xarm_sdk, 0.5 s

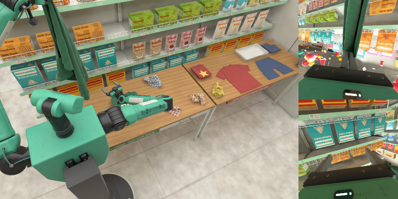R 600 -377 1170, 96 28 -2, -28 96 -2, 110. L 533 -135 1954, 78 -53 -34, 57 82 0, 5. Base. Camera -511 -100 2359, 54 -33 -77, -48 -87 4
right.set_servo_cartesian([599.6, -376.9, 1170.4, -136.2, 88.2, -120.2])
right.set_gripper_position(850)
left.set_servo_cartesian([533.1, -135.3, 1954.0, -179.9, 70.0, 145.7])
left.set_gripper_position(37)
base.move(0.0, 0.0, 0.0)

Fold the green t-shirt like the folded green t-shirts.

right.set_servo_cartesian([597.4, -375.7, 1169.5, -191.5, 89.6, -176.4])
left.set_servo_cartesian([532.7, -135.5, 1954.3, -180.0, 70.1, 145.5])
left.set_gripper_position(27)
